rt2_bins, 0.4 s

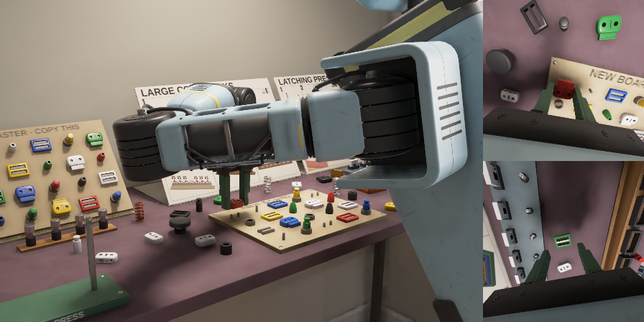R 336 -494 65, 0 1 -100, -100 -2 0, 53. L 459 105 47, 0 0 -100, -21 -98 0, 37. Base. Camera -239 890 397, 63 -73 -24, -76 -65 0

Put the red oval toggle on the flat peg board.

0 129 128 121 128 128 128 133 128 128 126 128 128 128 191 128 128 128
